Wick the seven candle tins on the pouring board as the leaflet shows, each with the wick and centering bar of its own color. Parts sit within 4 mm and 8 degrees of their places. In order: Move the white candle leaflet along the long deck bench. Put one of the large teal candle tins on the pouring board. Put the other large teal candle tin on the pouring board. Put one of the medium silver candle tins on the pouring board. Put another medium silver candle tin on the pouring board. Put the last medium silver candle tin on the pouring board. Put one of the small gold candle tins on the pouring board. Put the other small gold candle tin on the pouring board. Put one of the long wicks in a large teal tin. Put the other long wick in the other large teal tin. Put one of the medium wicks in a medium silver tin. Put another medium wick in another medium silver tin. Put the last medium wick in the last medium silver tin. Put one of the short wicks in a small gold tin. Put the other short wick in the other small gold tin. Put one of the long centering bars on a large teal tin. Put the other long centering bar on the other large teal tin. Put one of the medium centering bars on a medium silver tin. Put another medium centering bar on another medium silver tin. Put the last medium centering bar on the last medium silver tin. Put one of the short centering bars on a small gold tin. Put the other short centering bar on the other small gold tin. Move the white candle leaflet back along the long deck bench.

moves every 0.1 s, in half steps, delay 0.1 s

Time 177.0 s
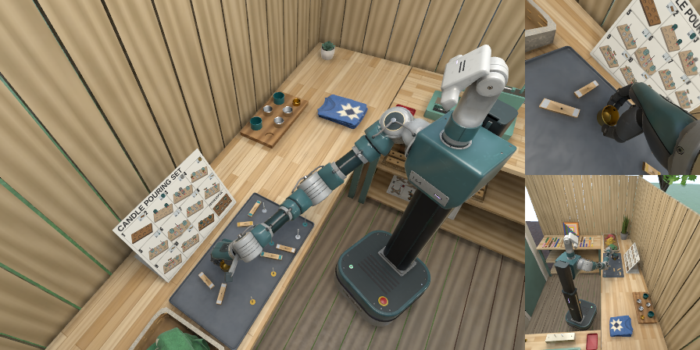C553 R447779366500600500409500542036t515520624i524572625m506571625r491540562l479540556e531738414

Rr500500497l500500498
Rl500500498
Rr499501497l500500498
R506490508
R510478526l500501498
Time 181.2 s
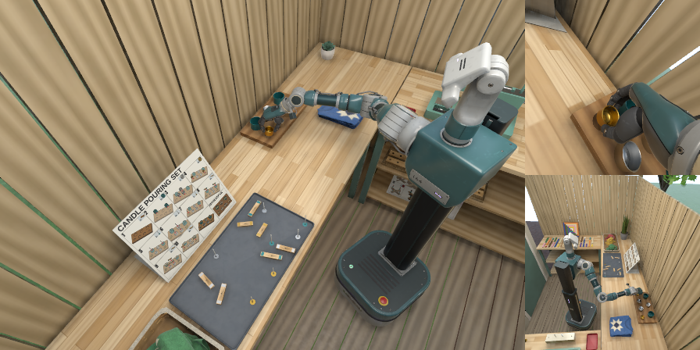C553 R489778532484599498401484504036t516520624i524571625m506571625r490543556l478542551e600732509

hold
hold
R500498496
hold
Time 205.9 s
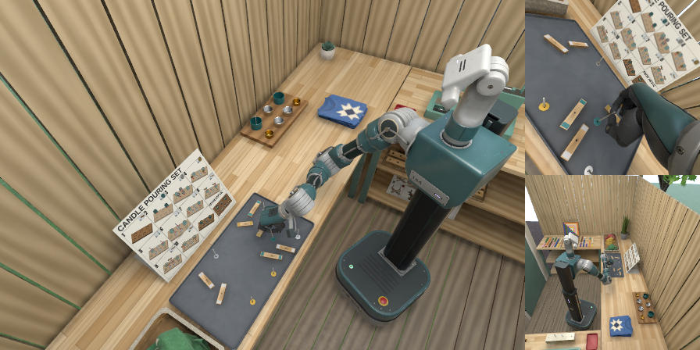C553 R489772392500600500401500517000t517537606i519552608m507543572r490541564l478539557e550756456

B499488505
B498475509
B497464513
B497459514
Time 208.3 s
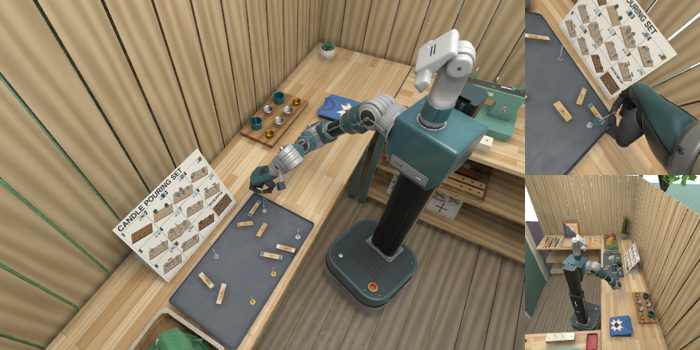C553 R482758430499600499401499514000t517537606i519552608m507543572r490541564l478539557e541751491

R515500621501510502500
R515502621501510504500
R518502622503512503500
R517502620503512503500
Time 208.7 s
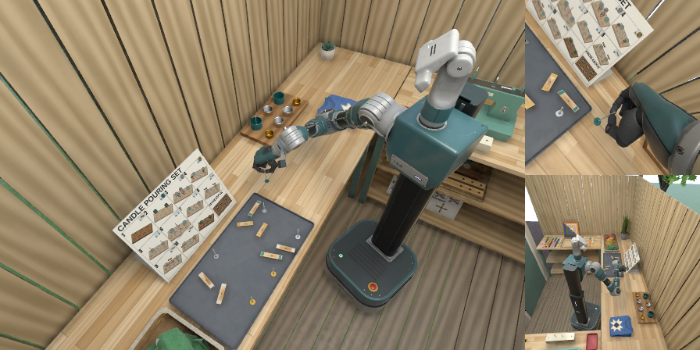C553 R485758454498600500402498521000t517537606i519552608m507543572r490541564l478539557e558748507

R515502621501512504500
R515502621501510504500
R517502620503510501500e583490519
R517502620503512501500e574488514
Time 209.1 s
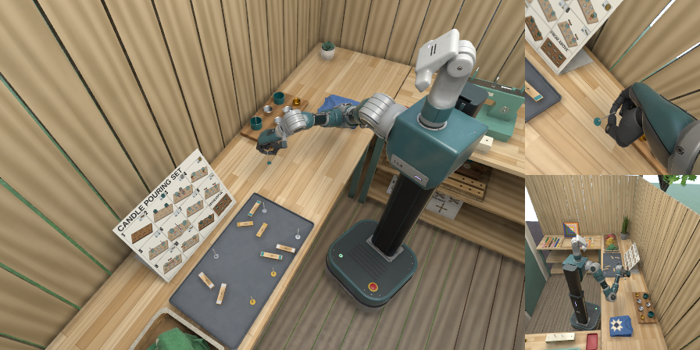C553 R488759478496600500404496528000t517537606i519552608m507543572r490541564l478539557e578747513

R517502618501512504500e566488508
R517502618501512504500
R517502618503510503500
R515502619503510501500
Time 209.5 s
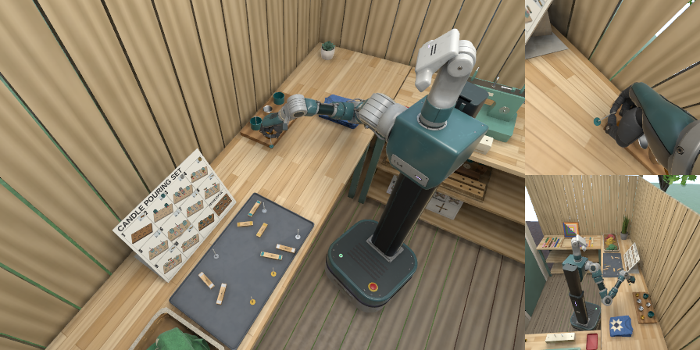C553 R491759503494600501406494535000t517537606i519552608m507543572r490541564l478539557e591745515

R515502619501510502500
R517502618501512504500
R516502616501512504500
R516500616501510504500
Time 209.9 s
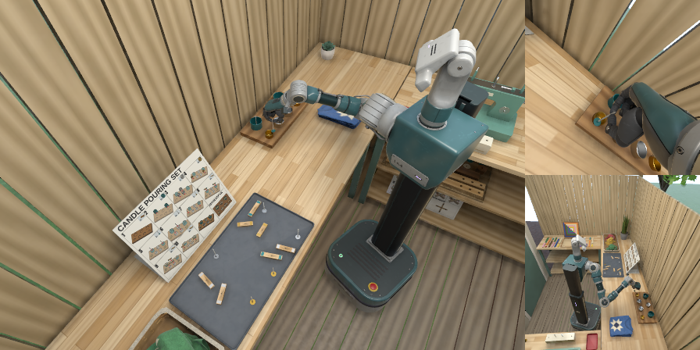C553 R494760527493600502409493541000t517537606i519552608m507543572r490541564l478539557e598743516

R516500616501510502500
R516502616503510501500
R514502617503510503500
R514500617503510503500
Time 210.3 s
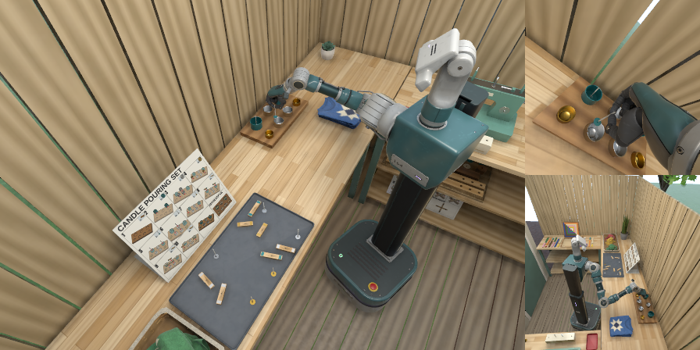C553 R497760552492600503412492548000t517537606i519552608m507543572r490541564l478539557e600739518

R516500616501510504500
R516500616
R515502614503504501500
R512504607
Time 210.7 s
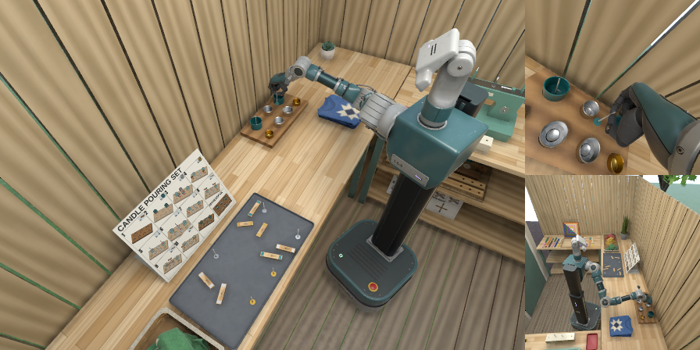C553 R500760576490599503416490553000t517537606i519552608m507543572r490541564l478539557e596735522

R511506594
R508512568
R505516539
R501512514
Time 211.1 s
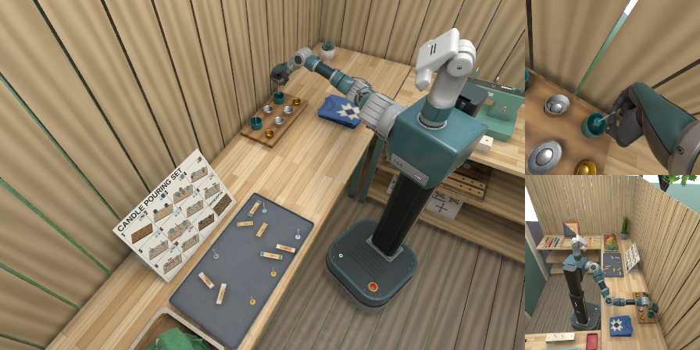C553 R502762596490599504416489553000t517537606i519552608m507543572r490541564l478539557e589729527

hold
hold
R500498496
hold
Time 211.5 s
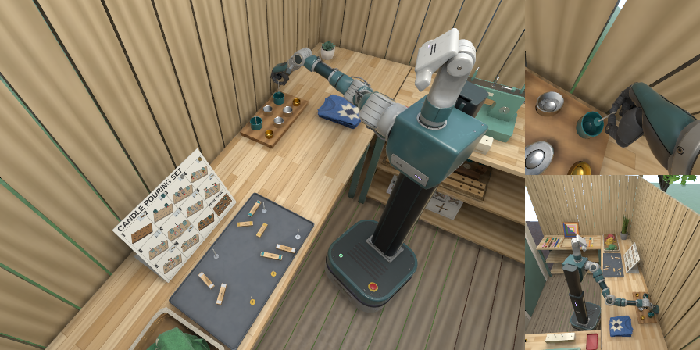C553 R502764598490599505416489553000t517537606i519552608m507543572r490541564l478539557e588729527

hold
hold
R500498494
R499498492
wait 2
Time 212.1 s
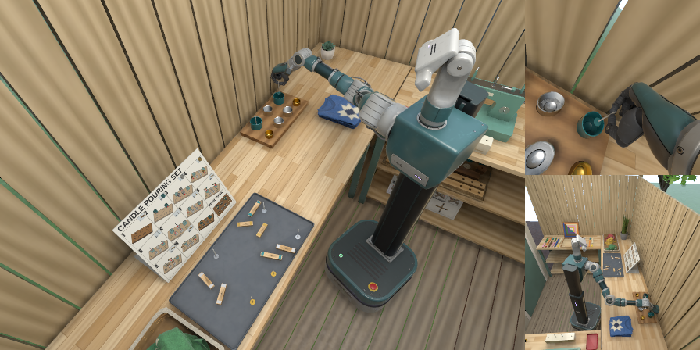C553 R502764598490599505416489553000t517537606i519552608m507543572r490541564l478539557e588729527

hold
R499514498
R499532496
R499546496499500498500
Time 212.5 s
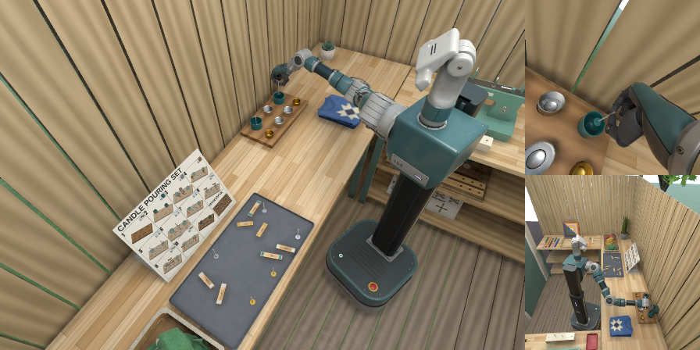C553 R502766598490599505416489553000t517537606i519552608m507543572r490541564l478539557e588729527

R498550494
R499544496
R500536496
R501524497
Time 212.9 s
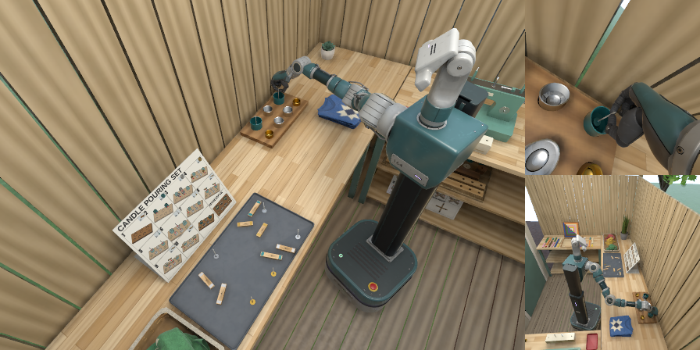C553 R502775598491599504416490553000t517537606i519552608m507543572r490541564l478539557e586732525

R500516496
Rt500501500i500499500
Rt500499500i500501500
Rt500498500i500502500
Rt500497500i500503500
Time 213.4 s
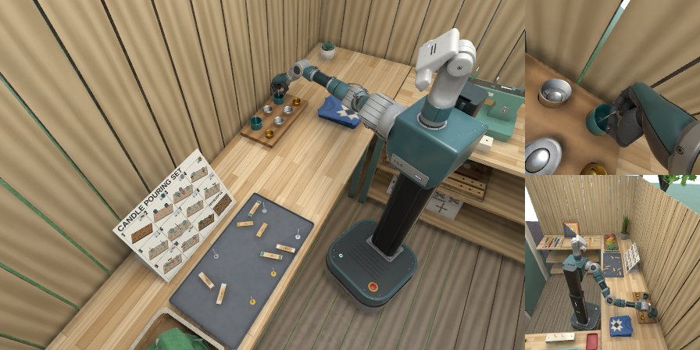C553 R502778598491599504416490553000t517537606i519552608m507543572r490541564l478539557e586734524

Rt500497500i499503500
Rt500494502i499508500m500500501r500500501l500500501
Rt500497500m500500502r500500502
Rt500499500l500500502
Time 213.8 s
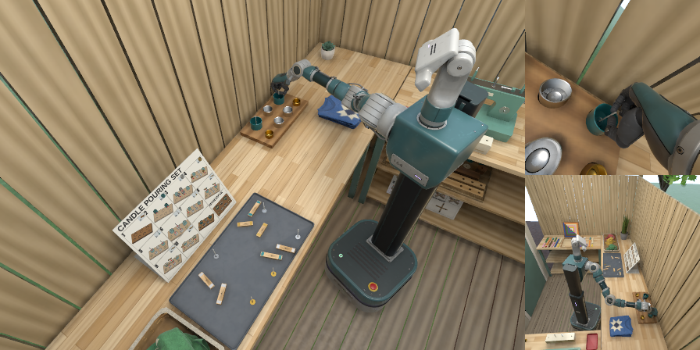C553 R502778598491599504416490553002t517533607i519557608m507543572r490541564l478539558e586734524

hold
Rm500500501
hold
Rl501500500
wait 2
R499480486
R496464467t501501500
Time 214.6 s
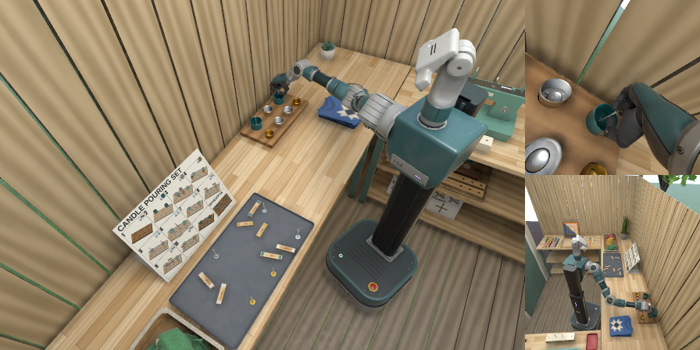C553 R502778597491599504416490553006t517532607i518561608m507543574r490541566l479539559e586734524

R493458434500498500500
R490470405t500501500
R486482387497496499500
R483490382497494499500
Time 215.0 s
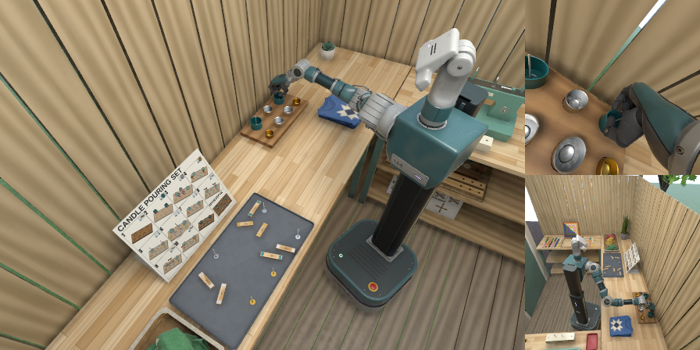C553 R501771583491599505415490552005t518533607i518561608m507543574r490541566l479539559e593736522

R483496380499490498500
R485496379499490496500
R485496381499490496500
R485496381497490497500e509514486
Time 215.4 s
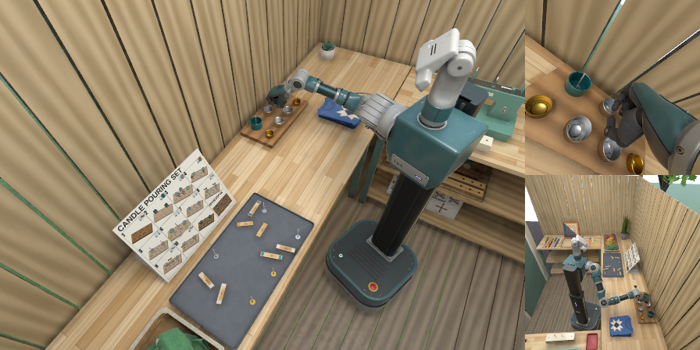C553 R497770557492600504412491547005t517533607i518561608m507543574r490541566l479539559e599742516

R485498381497488497500
R484496384499488496500
R483496382499490498500
R483496382499490498500
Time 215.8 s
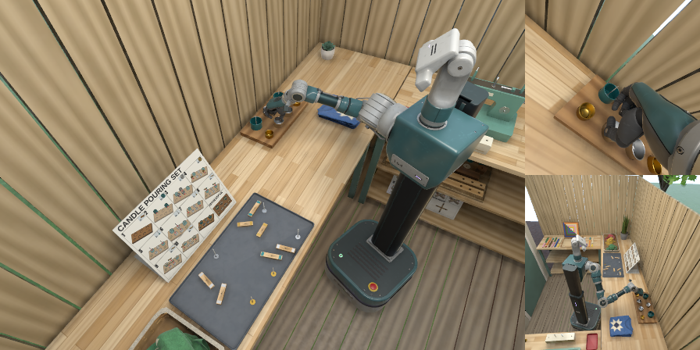C553 R494769533494600503409493540005t517533607i518561608m507543574r490541566l479539559e600746513

R485496381499490496500
R486496383499490496500
R485496381497490497500
R486496383497490497500
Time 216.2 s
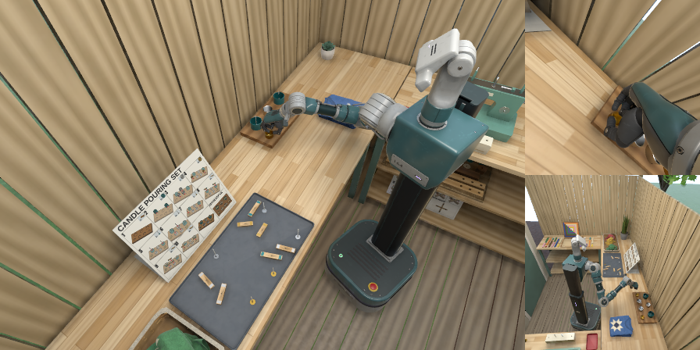C553 R492769513495600502406495535005t517533607i518561608m507543574r490541566l479539559e597749511

R485496381499488496500
R486496383499488498500
R485496381499490498500e444512490
R486496383499490496500
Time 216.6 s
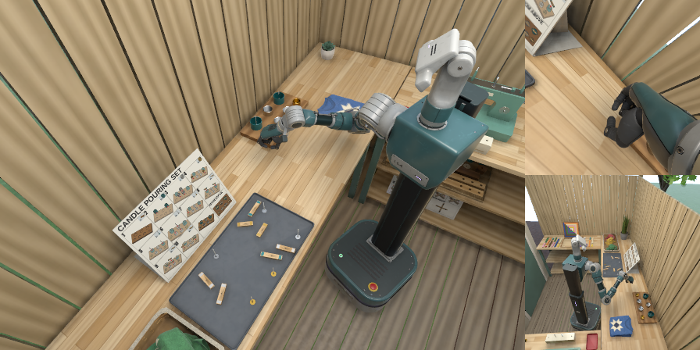C553 R489768489497600501404497528005t517533607i518561608m507543574r490541566l479539559e589752508

R486496383499490496500
R486496383499490496500
R487496380499490498500
R487494380499490498500
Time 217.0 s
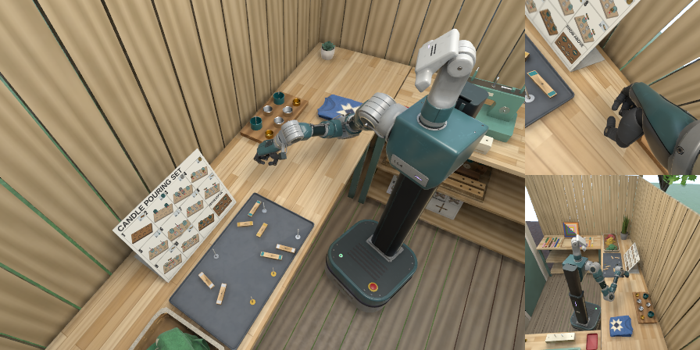C553 R486768466499600501402499521005t517533607i518561608m507543574r490541566l479539559e576755504

R487494380497492499500
R487496385497494499500
R490500392
R492502404
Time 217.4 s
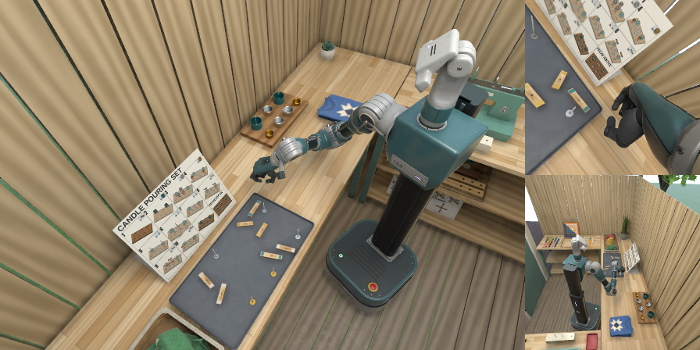C553 R483767443500600500401500517005t517533607i518561608m507543574r490541566l479539559e560758494

R496510431e467506459
R499514460e485504478
R500512485
R502504495
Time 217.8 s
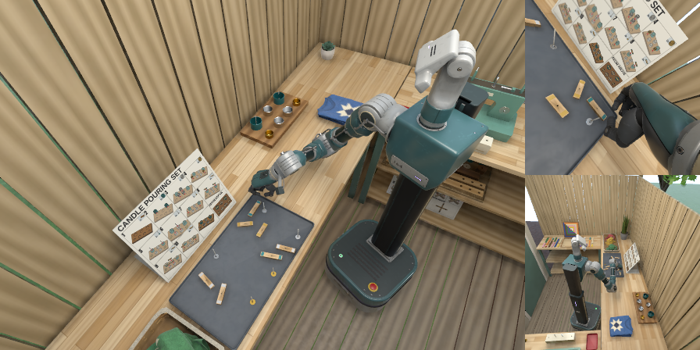C553 R482770430500600500401500517005t517533607i518561608m507543574r490541566l479539559e552760485

hold
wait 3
R503500503
hold
hold
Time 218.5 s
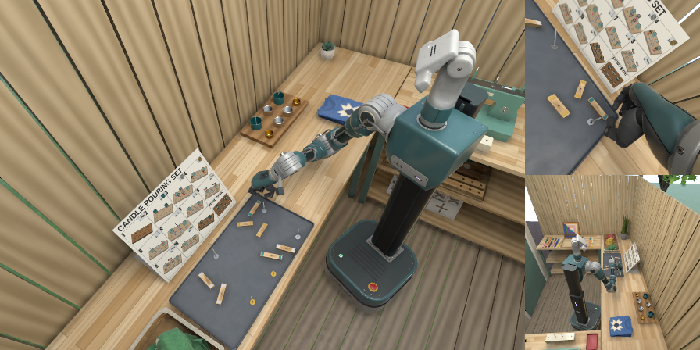C553 R482770430500600500401500517005t517533607i518561608m507543574r490541566l479539559e553760484

hold
R503518497
R504540494
R506556493
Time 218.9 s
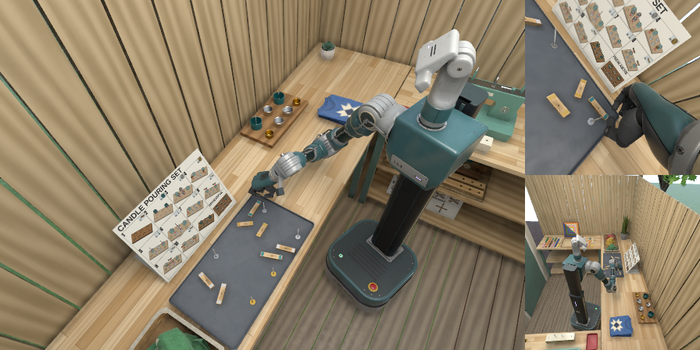C553 R482772430500600500401500517005t517533607i518561608m507543574r490541566l479539559e553761485

R505554496
R504546499
R502532499500500500500
R502516499
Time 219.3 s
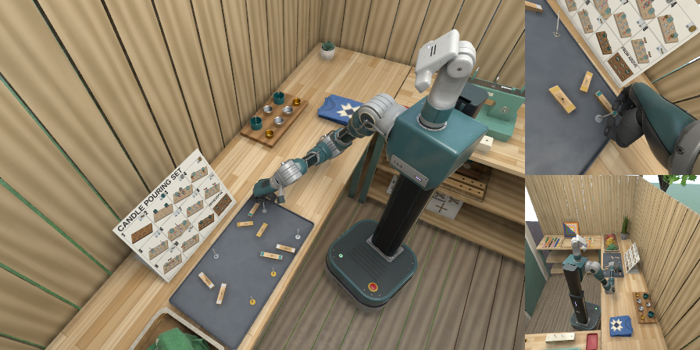C553 R482783429500600500401500517005t517533607i518561608m507543574r490541566l479539559e558762485

hold
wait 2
Rt500504500i500495500
hold
Ri500495500
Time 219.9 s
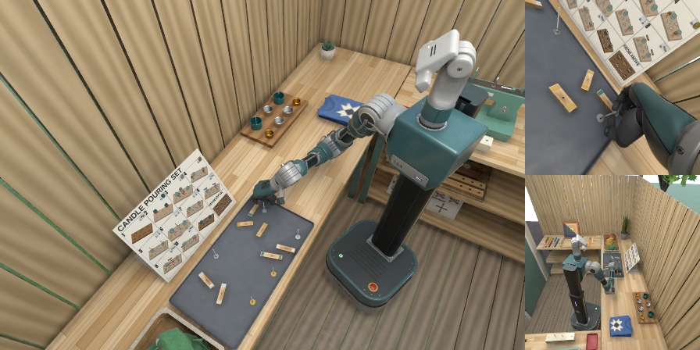C553 R482784429500600500401500517003t517534607i518560608m507543574r490541566l479539559e559763485

Rt500502500i501495500
Ri501495500
Rt500502500i501495500
Rt500503500i500499500
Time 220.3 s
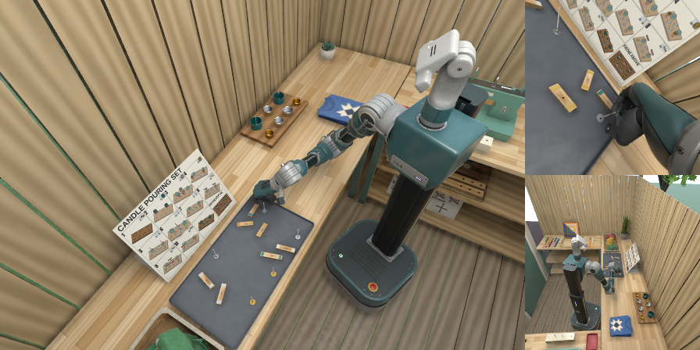C553 R482784429500600500401500517000t517537607i519553608m507543574r490541566l479539559e559763485

Rt500499499i500499499m500500499
R502492499m500500498r500500499l500500499
R502476499r500500498l500500498
R502458499t500502499i500498499
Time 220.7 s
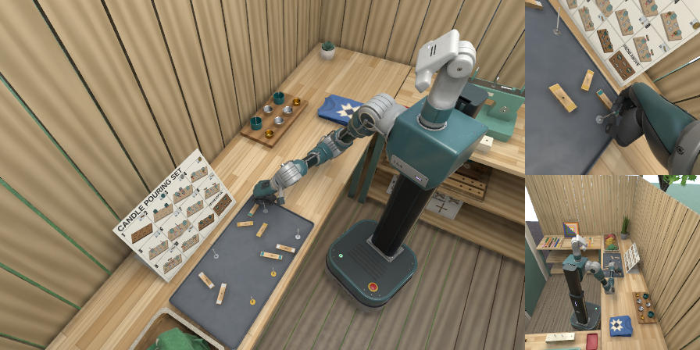C553 R482784429500600500401500517000t517537606i519553608m507543573r490541565l479539559e559763485

R503446501m500500499
R504454500
hold
R502494499
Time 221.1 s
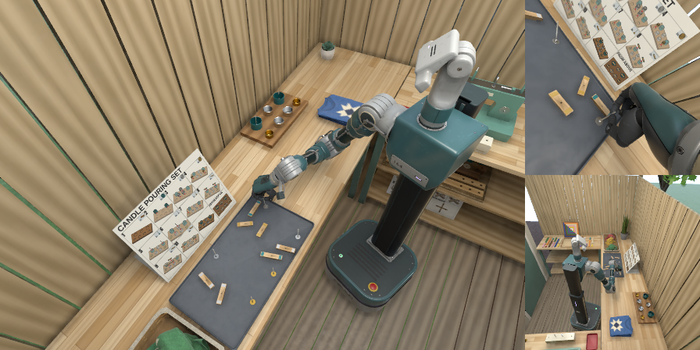C553 R482775429500600499401500517000t517537606i519552608m507543572r490541564l479539558e555762484

hold
hold
R505496524e508490525
R509494550501502502500
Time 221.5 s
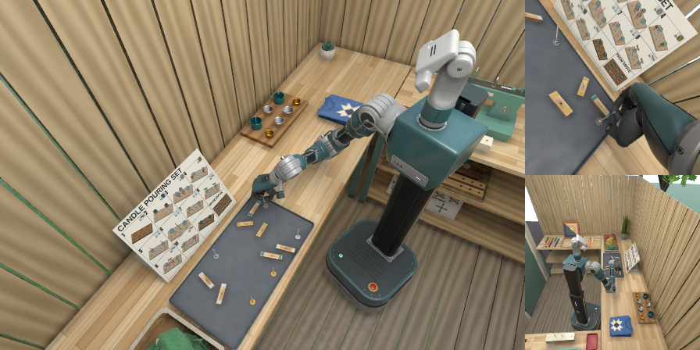C553 R482774429500600500401500517000t517537606i519552608m507543572r490541564l479539558e555762484

R515492582501504502500
R519492602501508502500
R521492614501512502500
R522492616501512504500
